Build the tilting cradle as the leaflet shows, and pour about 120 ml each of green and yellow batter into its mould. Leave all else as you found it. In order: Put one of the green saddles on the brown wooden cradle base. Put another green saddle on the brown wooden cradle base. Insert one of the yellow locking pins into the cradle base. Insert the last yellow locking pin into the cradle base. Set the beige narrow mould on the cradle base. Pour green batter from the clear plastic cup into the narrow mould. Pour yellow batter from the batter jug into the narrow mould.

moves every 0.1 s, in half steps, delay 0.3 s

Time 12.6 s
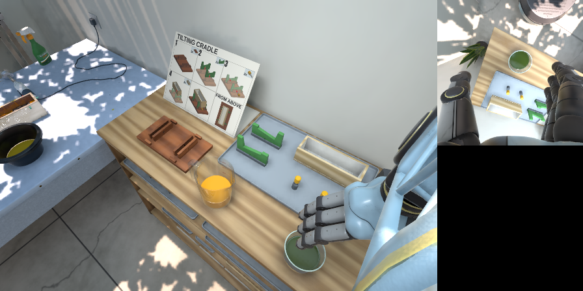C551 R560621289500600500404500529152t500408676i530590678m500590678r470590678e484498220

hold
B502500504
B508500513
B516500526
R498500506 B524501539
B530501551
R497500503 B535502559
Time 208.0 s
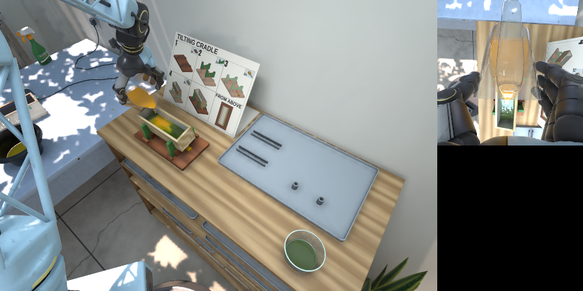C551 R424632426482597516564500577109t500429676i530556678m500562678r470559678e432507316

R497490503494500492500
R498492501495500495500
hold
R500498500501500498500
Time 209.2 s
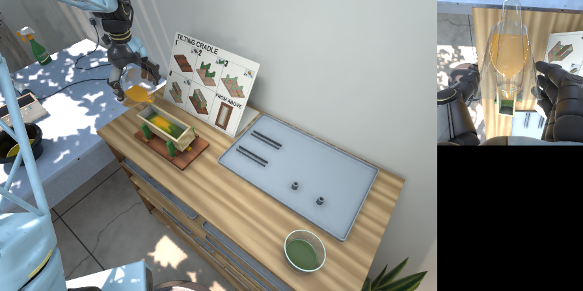C551 R423629427493600506564499577109t500429676i530556678m500562678r470559678e427509319

hold
hold
hold
hold
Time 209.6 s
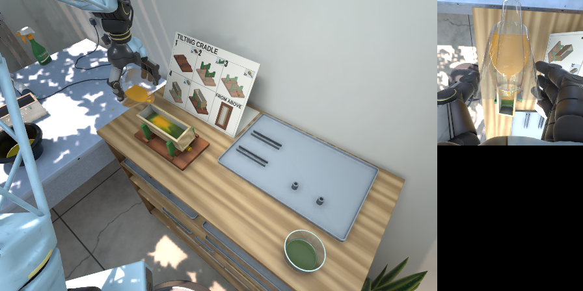C551 R423629427493600506564499577109t500429676i530556678m500562678r470559678e427509319

hold
hold
hold
hold
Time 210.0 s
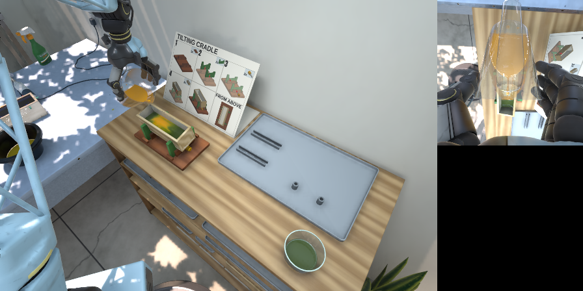C551 R423629427493600506564499577109t500429676i530556678m500562678r470559678e427509319

hold
hold
hold
hold
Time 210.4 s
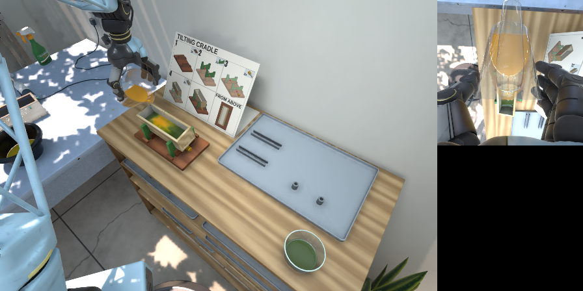C551 R423629427493600506564499577109t500429676i530556678m500562678r470559678e427509319

hold
hold
hold
hold
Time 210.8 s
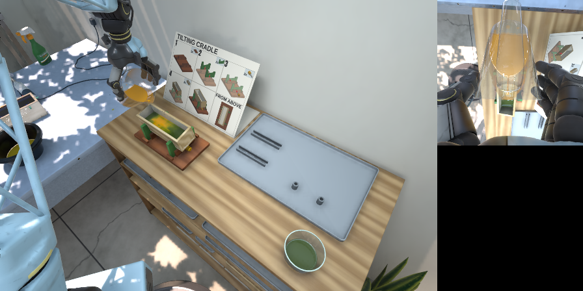C551 R423629427493600506564499577109t500429676i530556678m500562678r470559678e427509319

hold
hold
hold
hold
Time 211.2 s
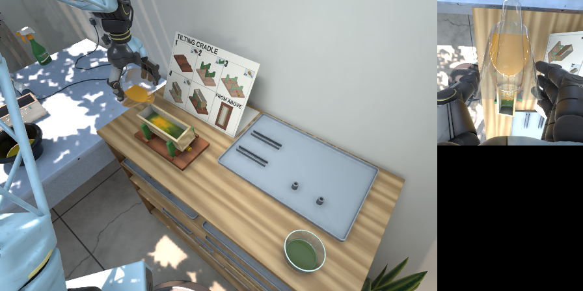C551 R423629427493600506564499577109t500429676i530556678m500562678r470559678e427509319

R502492499498500499500
R505484495497500497500
R510472493492500492500
R513464489489500487500
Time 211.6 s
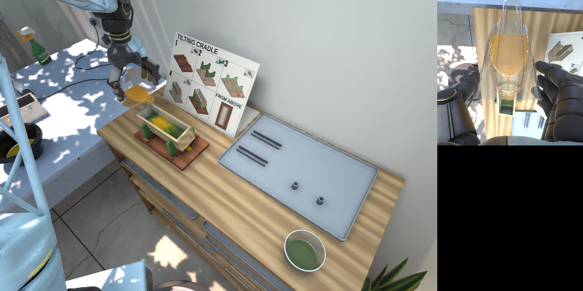C551 R423629427493600506564499577109t500429676i530556678m500562678r470559678e427509319

R516462486488500484500
R522464481488500484500
R530466475488500484500
R536472469486500484500
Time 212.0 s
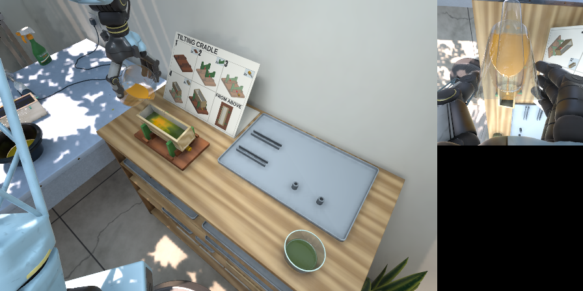C551 R426624425501600500564500577109t500429676i530556678m500562678r470559678e424508319

R541480464486500484500
R544486461486500484500
R550490456486500484500
R550492454488498484500
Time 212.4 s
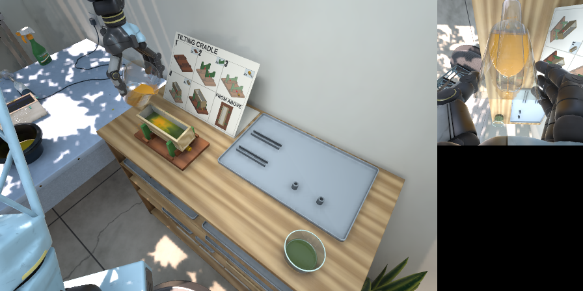C551 R432618419512599490564500577109t500429676i530556678m500562678r470559678e422508317

R551494452488498484500
R551494450487500486500
R550498448487500486500
R550500448489498487500
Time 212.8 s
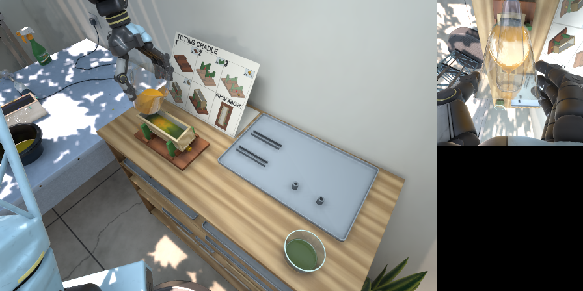C551 R443616409524595482563499578109t500429676i530556678m500562678r470559678e422506314

R549500445489498487500
R549502445489498487500
R548504447491498487500
R548502447491498489500
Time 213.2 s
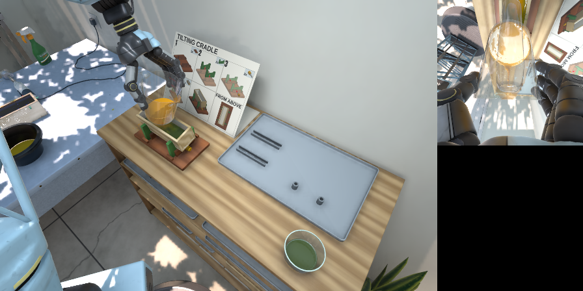C551 R454616398533591474563499578109t500429676i530556678m500562678r470559678e423504311

R547504445491500489500
R546508447491500489500
R544512446493498490500
R543514444493498490500
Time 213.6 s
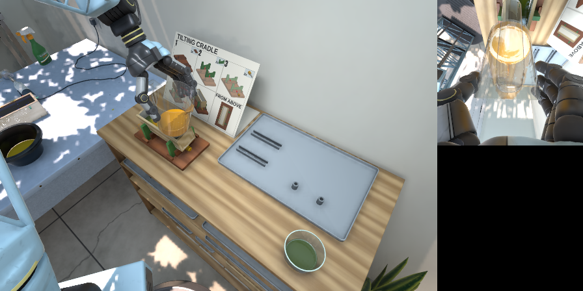C551 R464617386541586469561499579109t500429676i530556678m500562678r470559678e423502306

R541516443492498492500
R538520446492498492500
R537522448494498492500
R535526448496498493500
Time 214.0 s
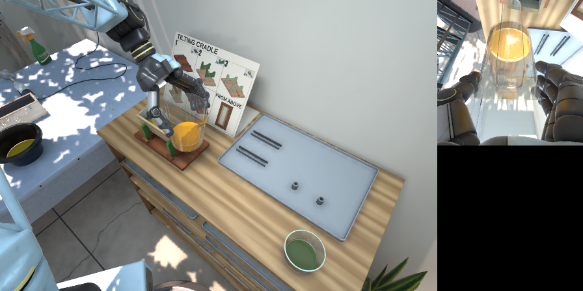C551 R474620374548580464561499580109t500429676i530556678m500562678r470559678e424500303

R532530451496498493500
R532534453495498495500
R526540460495498495500
R522546465497500495500
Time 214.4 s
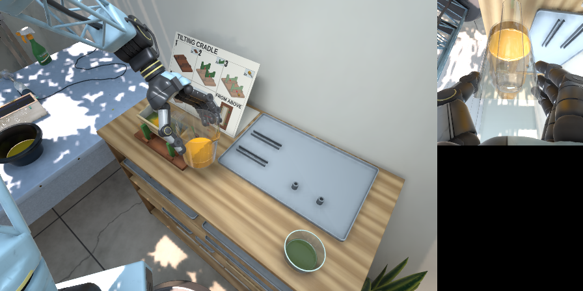C551 R482625362553576462559499580109t500429676i530556678m500562678r470559678e425499302

R516552473497500497500e503514532
R510558478497500497500e501520540
R506564485e496524545
R505566491e495528548
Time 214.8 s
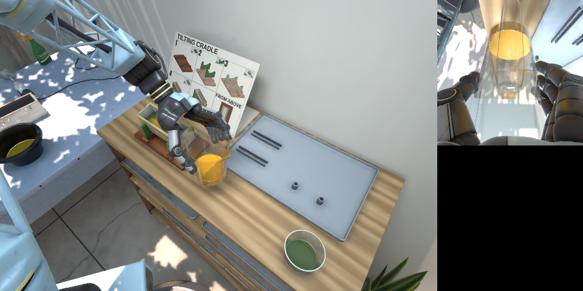C551 R488635354556573460559499581109t500429676i530556678m500562678r470559678e425501306

R504564493500498500500e493530548
R504560493e493530546
R499544496e497524534
R499526498500500500500e498516522
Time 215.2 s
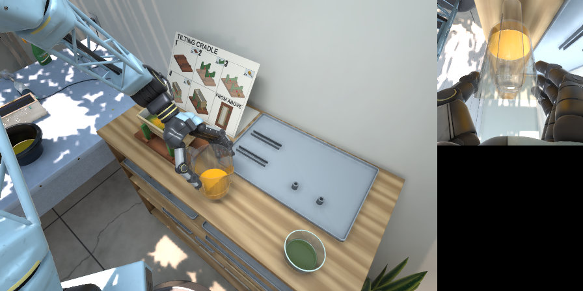C551 R490649351557571459559500581109t500429676i530556678m500562678r470559678e424507317

R501514498e501510513
R501508498e500506506
R500506500e501504504
R498504499e501504504
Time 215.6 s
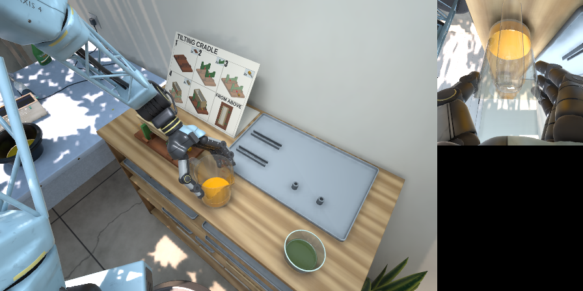C551 R490658350557571459558500581109t500429676i530556678m500562678r470559678e423511323

R498502499e501502502
Re498502499
hold
R499500502
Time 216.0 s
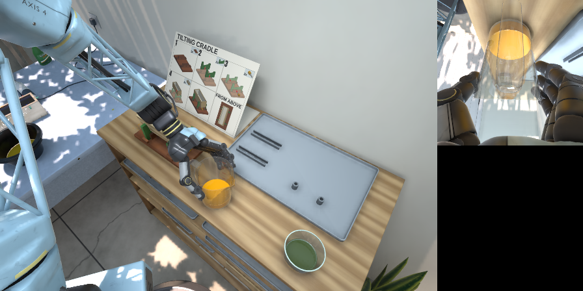C551 R490660350557571459558500581109t500429676i530556678m500562678r470559678e423512324

hold
R500502500t500517502i500491500m500493500r500491500
Rt500506501i500497500m500498500r500497500
Rt500499500i500501500m500501500r500501500
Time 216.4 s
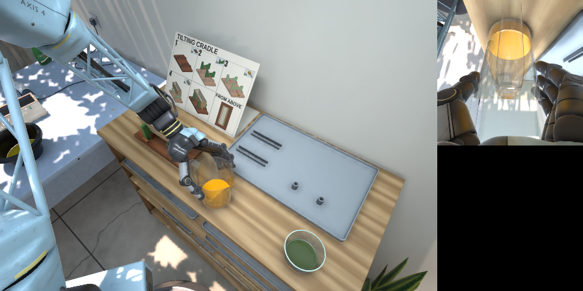C551 R490660350557571459558499581109t500429676i530556678m500562678r470559678e423512324

R500502500498500499500
Rt500499500i500501500m500501500r500501500
Ri500501500m500501500r500501500
Rt500497500i500503500m500503500r500503500
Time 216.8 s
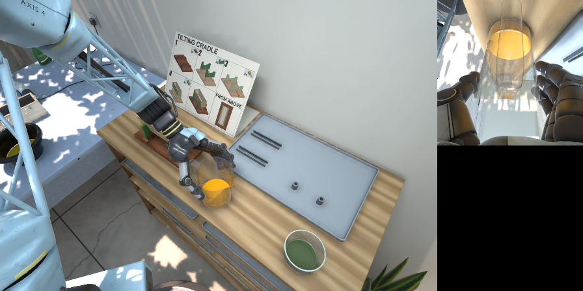C551 R490660350557571459558499581112t500428676i530557678m500563678r470560678e423512324

Rt500495500i500508500m500506500r500508500
Rt500494500i500514500m500509500r500511500
Rt500495500i500514500m500509500r500511500
Rt500499500
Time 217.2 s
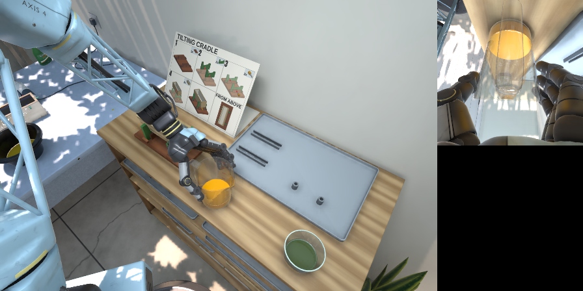C551 R490660350558571459558500581116t500426676i530559678m500565678r470562678e423512324

Rt500501500
Rt500502500
hold
R500498500i500501500
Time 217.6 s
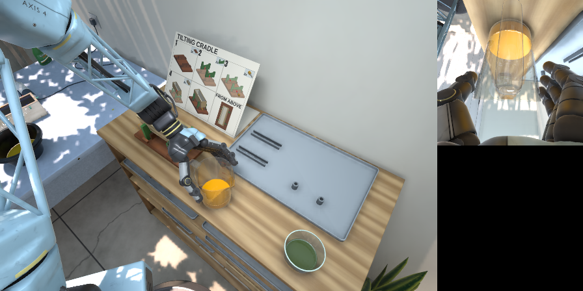C551 R490660350558571459558500581130t500421676i530574678m500574678r470574678e423512324

R497494503t500496500i500504500m500504500r500504500
R492488506t500493500i500508500m500508500r500508499
R487478511t500493501i500510500m500510500r500510500
R482468514t500495501
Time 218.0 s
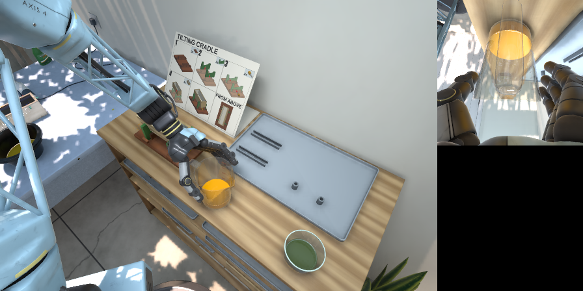C551 R490660350558571459558500581129t500423676i530575678m500575678r470574678e423512324

R477462516t500495500r500504500
R475460516
R479458515
R484456512
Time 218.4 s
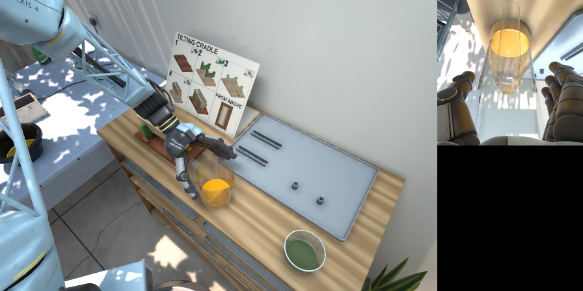C551 R487654353558571459558500581147t500415676i530585678m500585678r470585678e422509320

R487454509
R490452507
R492452506
R495450505
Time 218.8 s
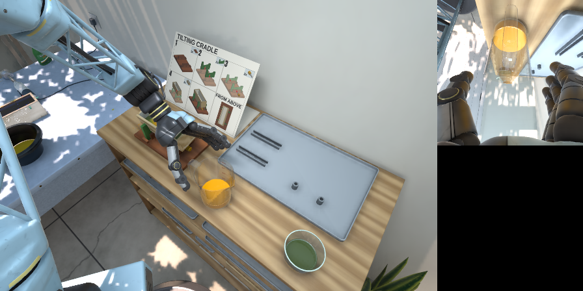C551 R482645356557571459558500581150t500412676i530586678m500586678r470586678e422505313

R495450503
R495452503
R495454503
R495456505
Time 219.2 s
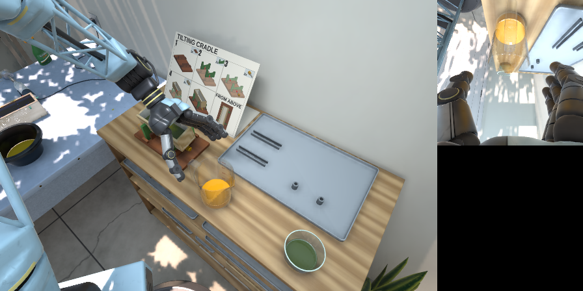C551 R480634357557571459558500581151t500412676i530586678m500586678r470586678e422501306

R497468503
R499480502
hold
R500498500
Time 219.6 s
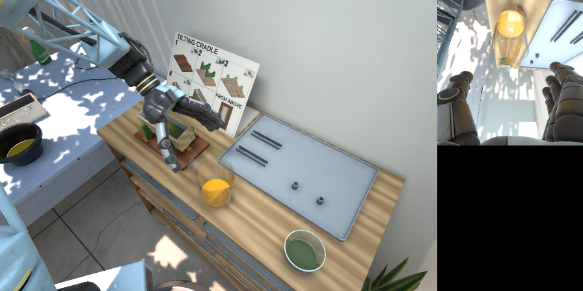C551 R479625358557571459558500581151t500412676i530586678m500586678r470586678e423499300

hold
hold
hold
hold
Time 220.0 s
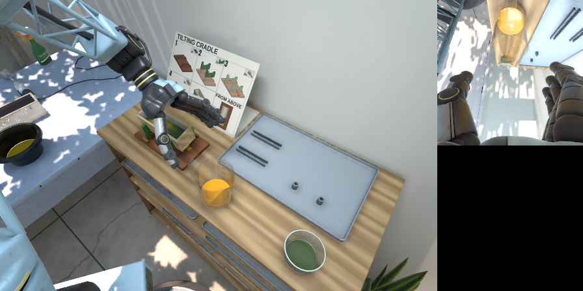C551 R479623358557571459558500581151t500412676i530586678m500586678r470586678e423499300

hold
hold
hold
hold
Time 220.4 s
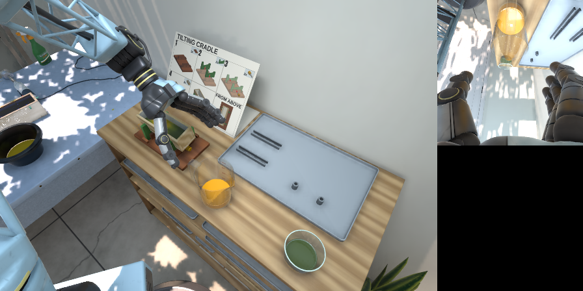C551 R479623358558571459558500581151t500412676i530586678m500586678r470586678e423499300

hold
hold
hold
hold
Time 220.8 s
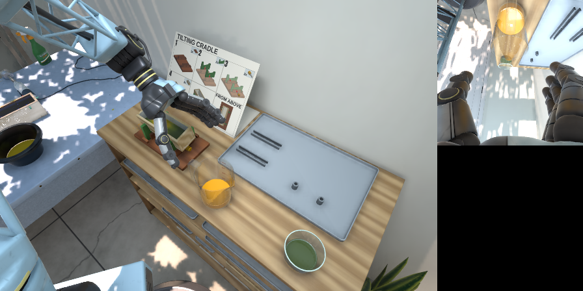C551 R479623358558571459558500581151t500412676i530586678m500586678r470586678e423499300

hold
hold
hold
hold
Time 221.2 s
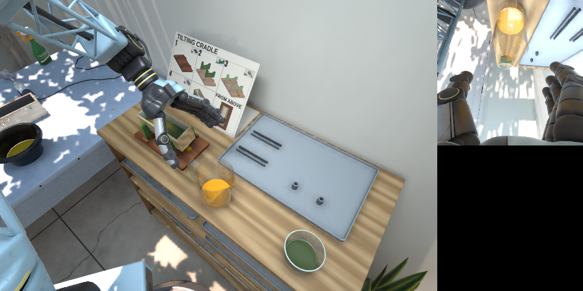C551 R479623358558571459558500581151t500412676i530586678m500586678r470586678e423499300

done
